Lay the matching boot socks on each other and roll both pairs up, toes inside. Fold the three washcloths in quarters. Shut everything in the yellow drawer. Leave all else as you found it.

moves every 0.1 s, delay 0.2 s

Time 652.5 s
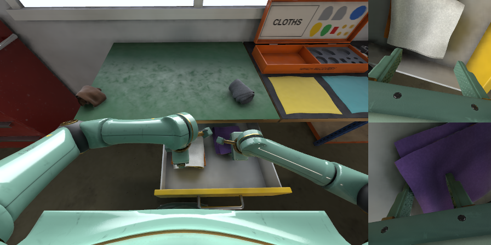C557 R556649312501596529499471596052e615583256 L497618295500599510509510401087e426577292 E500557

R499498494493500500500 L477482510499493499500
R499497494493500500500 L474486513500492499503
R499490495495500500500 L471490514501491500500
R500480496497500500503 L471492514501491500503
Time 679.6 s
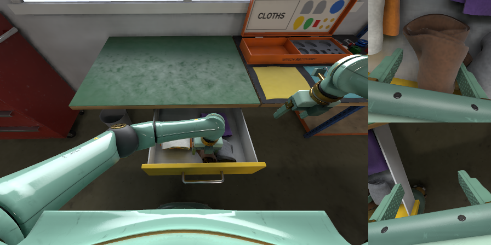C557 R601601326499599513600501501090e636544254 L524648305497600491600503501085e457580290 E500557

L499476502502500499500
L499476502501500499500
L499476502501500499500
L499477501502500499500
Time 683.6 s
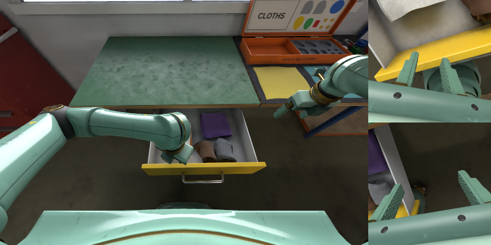C557 R601601326499599513600501501090e636544254 L493618288500600502585501447037e422569296 E500557

L487502481499515501500e491505493
L489501481499515501497e493503495
L491501485499512501500e494503496
L493501490500508501500
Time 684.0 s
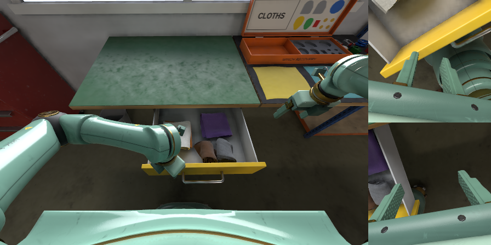C557 R601601326499599513600501501090e636544254 L488619281500600501571501430037e417571293 E500557

L496500495500504500500
hold
hold
hold
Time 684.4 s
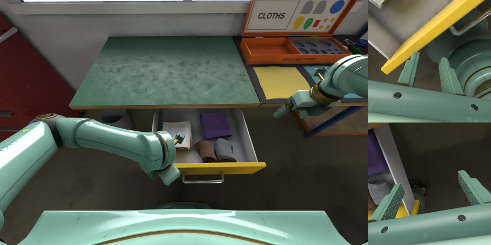C557 R601601326499599513600501501090e636544254 L485620277499600500563501423034e415572292 E500557

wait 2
L500501499500503500496
L500502499500507500489
L500503499500512500500
L500504499500515500493
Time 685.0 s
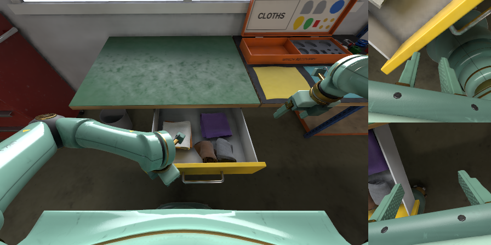C557 R601601326499599513600501501090e636544254 L485620277499600500562500422030e415572292 E500557

L501505499499515500500
L501505499499515500493
L500505499500516500500e500508494
L500506499501516500500
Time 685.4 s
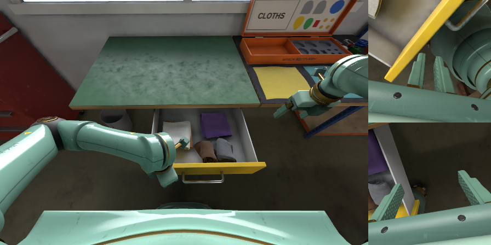C557 R601601326499599513600501501090e636544254 L485622277499600500546500411016e415574291 E500557

L501508500502515500500
L501511500503515500492
L500513500504515501500
L500513500504515501500
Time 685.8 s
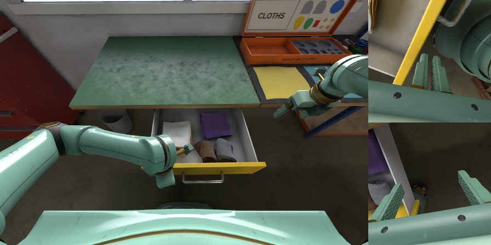C557 R601601326499599513600501501090e636544254 L486624277499600500525501403008e415577288 E500557

L500511500503512500500
L500508500502508500500
L500504500501504500500
hold
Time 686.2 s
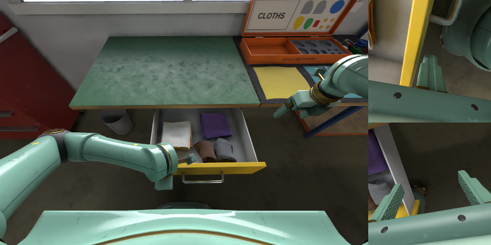C557 R601601326499599513600501501090e636544254 L486630277499600505504505400000e415581285 E500557

hold
hold
L501499502502500500500
L503500505505500500500
L503500509506500500500e502504497
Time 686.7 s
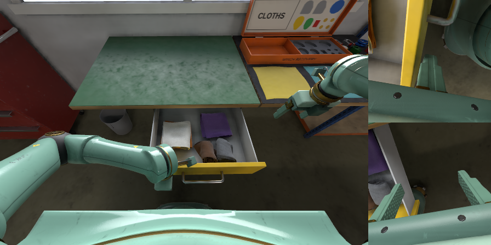C557 R601601326499599513600501501090e636544254 L486631277499600506500506400000e415582284 E500557

L501501513507500500500e500503496
L500501516508500500500e499501498
L500501519509500500500
L500501519508500500500
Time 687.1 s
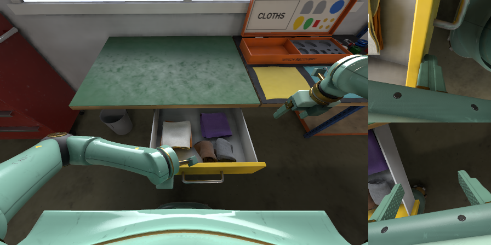C557 R601601326499599513600501501090e636544254 L487631280499599514500514401000e416583284 E500557

L500501519508500500500
L500501519508499500500
L500501519508500500500
L501501519508500500500
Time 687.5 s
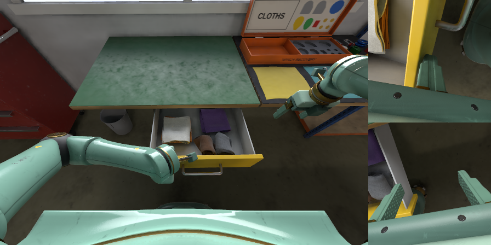C557 R601601326499599513600501501090e636544254 L487632287499597524500524403000e416583284 E500557

L501501519508500500500
L500501519508500500500
L500500519508500500500
L500500520508500500500
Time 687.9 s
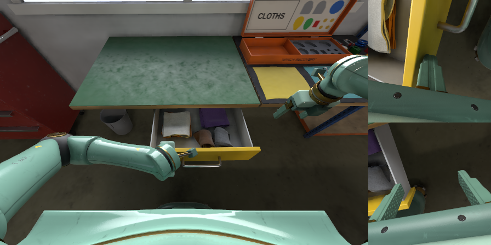C557 R601601326499599513600501501090e636544254 L487632296499593537501537407000e416583284 E500557

R500500500 L500500520507500500500
L499500521507500500500
L499500521507500500500
L499500521506500500500
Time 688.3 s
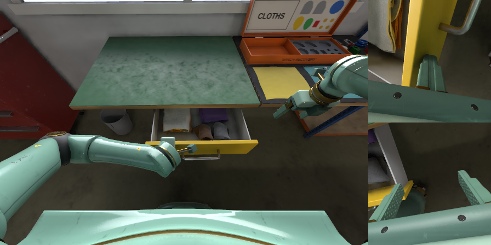C557 R601601326499599513600501501090e636544254 L487633305499588547500547412000e415582284 E500557

L500500520506500500500
L500501521506500500500
L500501521506500500500
L500501521506500500500
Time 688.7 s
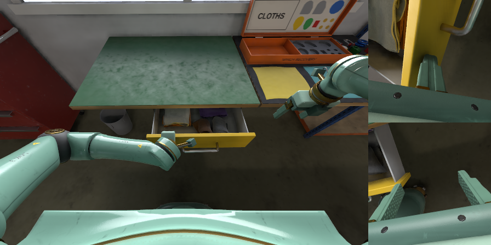C557 R601601326499599513600501501090e636544254 L487633313499584554501554416000e415581285 E500557

L500501521506500500500e502495506
L500501520506500500500e502495506
L500501520506500500500e502496504
L500501520505500500500e503496504
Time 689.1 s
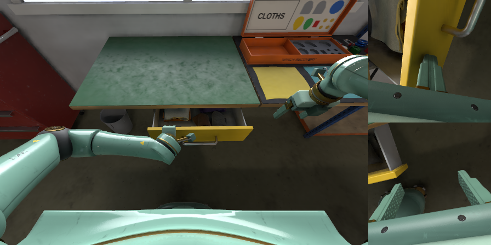C557 R601601326499599513600501501090e636544254 L487633322499579562500562421000e416579287 E500557

L500501520504500500500
L500501520504500500500
L501500520504500500500
L500500521504500500500
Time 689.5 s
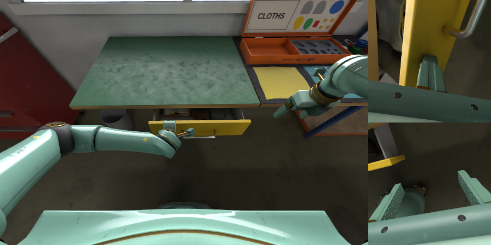C557 R601601326499599513600501501090e636544254 L487634331499574567500567426000e417577289 E500557

L500501521504500500500
L500500520504500500500
L501500519503500500500
L500499516503500500500e505495505
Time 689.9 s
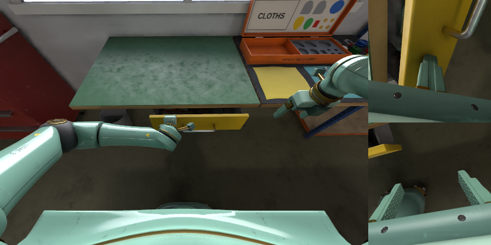C557 R601601326499599513600501501090e636544254 L487634339499570571500571430000e418576291 E500557

L500499511e503495504
L500499505e501498502
L500499502501500500500e501500501
hold
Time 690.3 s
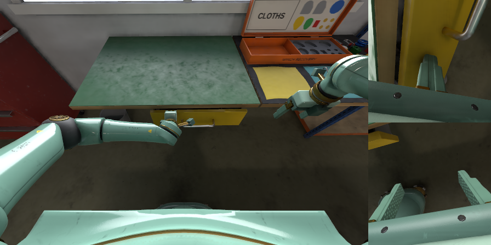C557 R601601326499599513600501501090e636544254 L487634346499567574500574433000e420574292 E500557

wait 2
L500499501
L499499503
L499499504
L499499505
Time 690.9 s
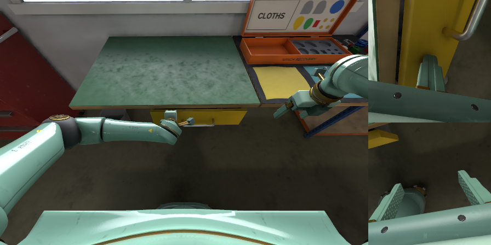C557 R601601326499599513600501501090e636544254 L487634346499567574500574433000e420574292 E500557

L499499506
L499499506
L499499506
L500499506
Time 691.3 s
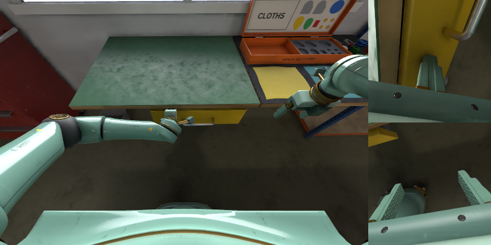C557 R601601326499599513600501501090e636544254 L487634348499567574500574433000e420574293 E500557

L500499506
L500500505
L500500505
L500500504
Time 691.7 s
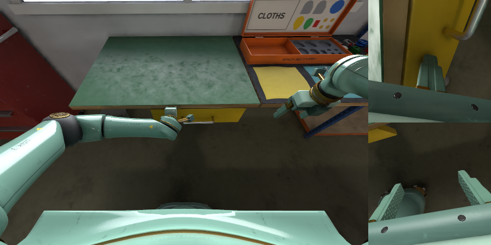C557 R601601326499599513600501501090e636544254 L487634351499567575500575433000e421573293 E500557

L500499505
L499499505
L499499505
L499499506
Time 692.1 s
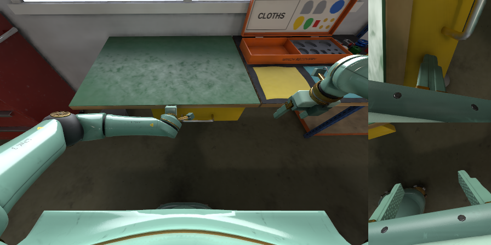C557 R601601326499599513600501501090e636544254 L487634353499567575500575433000e421572294 E500557

L500500500500500500500
hold
hold
hold
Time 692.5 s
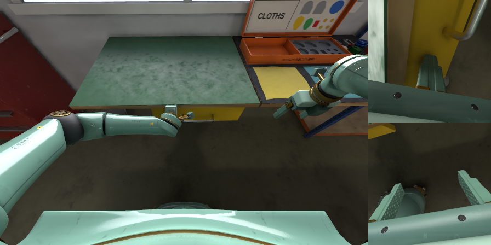C557 R601601326499599513600501501090e636544254 L487634353499567574500574433000e422572294 E500557

hold
hold
L499499500500500500514
L497497494500500500508
L496494487500500500515
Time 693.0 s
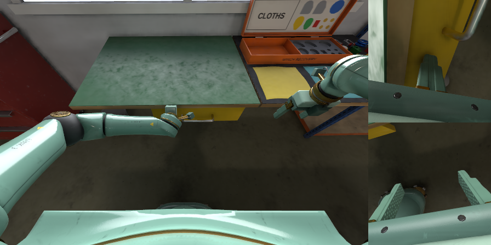C557 R601601326499599513600501501090e636544254 L487634353499567574500574433000e421573294 E500557

L495492478499500500500
L493492472498499500516
L491489472496500500500
L488487477494500500511e483494497
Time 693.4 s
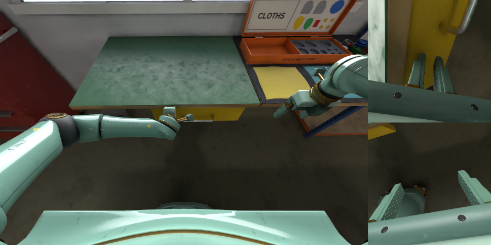C557 R601601326499599513600501501090e636544254 L485632348499568574500574432015e418573292 E500557

L483485481492500500500e480488499
L479483484490500500512
L477481486489500501500
L477481486488499501512
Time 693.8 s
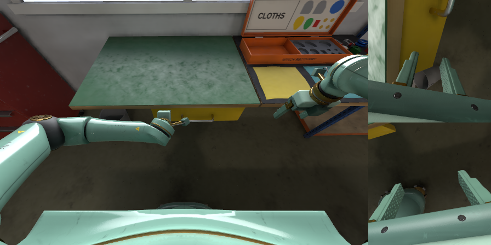C557 R601601326499599513600501501090e636544254 L480627338499573568501568427037e411571290 E500557

L477480487488499500500
L477481487488500500512
L477481487488500500500
L477481487488500500512
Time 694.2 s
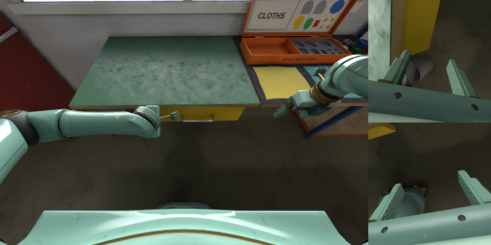C557 R601601326499599513600501501090e636544254 L471619332499583555501555417061e401564289 E500557

L477481486488500500500
L477481487489500500505
L482484489491500500500
L488489492493500500500
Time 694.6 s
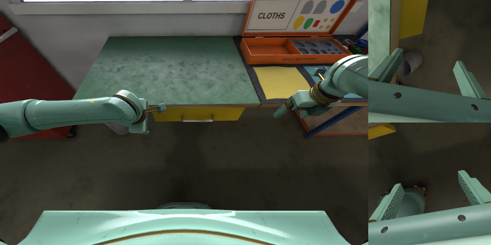C557 R601601326499599513600501501090e636544254 L461611326499591541501541409085e392555286 E500557

L494494495
hold
hold
hold
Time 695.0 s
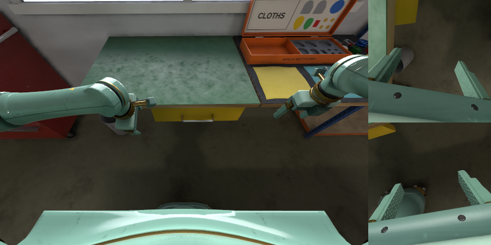C557 R601601326499599513600501501090e636544254 L456606323499595532501532405090e387550284 E500557

hold
hold
hold
hold
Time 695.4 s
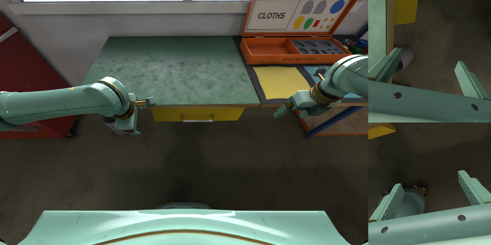C557 R601601326499599513600501501090e636544254 L456606323499595531501531405090e387550284 E500557

hold
hold
hold
hold
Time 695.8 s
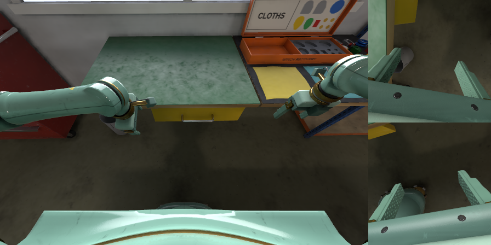C557 R601601326499599513600501501090e636544254 L456606323499595531501531405090e387550284 E500557

done
